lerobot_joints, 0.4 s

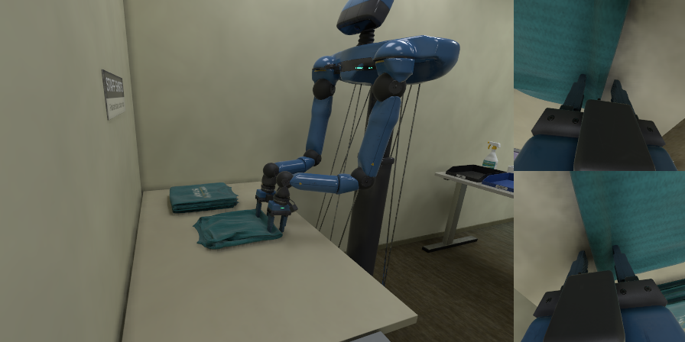R joints -22 2 91 -3 -86 -68, 453 -75 18, 14 0 -99, 99 0 14, 48. L joints -22 2 91 -3 -85 -68, 453 75 18, 14 -1 -99, -99 0 -14, 49. Torso joints 736. Base. Camera 901 1030 571, -33 -90 -27, -94 34 3
{"right_j1.pos": -22.4, "right_j2.pos": 2.3, "right_j3.pos": 90.8, "right_j4.pos": -3.2, "right_j5.pos": -86.0, "right_j6.pos": -67.7, "right_grip.pos": 51, "left_j1.pos": -22.2, "left_j2.pos": 2.0, "left_j3.pos": 91.1, "left_j4.pos": -2.8, "left_j5.pos": -85.4, "left_j6.pos": -67.5, "left_grip.pos": 52, "t1.pos": 735.9, "forward.pos": 0.0, "left.pos": 0.0, "turn_left.pos": 0.0}

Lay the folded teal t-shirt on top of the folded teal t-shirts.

{"right_j1.pos": -22.2, "right_j2.pos": 2.3, "right_j3.pos": 90.7, "right_j4.pos": -3.4, "right_j5.pos": -85.2, "right_j6.pos": -67.8, "right_grip.pos": 40, "left_j1.pos": -22.1, "left_j2.pos": 2.2, "left_j3.pos": 90.6, "left_j4.pos": -2.9, "left_j5.pos": -85.0, "left_j6.pos": -67.6, "left_grip.pos": 40, "t1.pos": 735.7, "forward.pos": -0.1, "left.pos": 0.0, "turn_left.pos": 0.0}
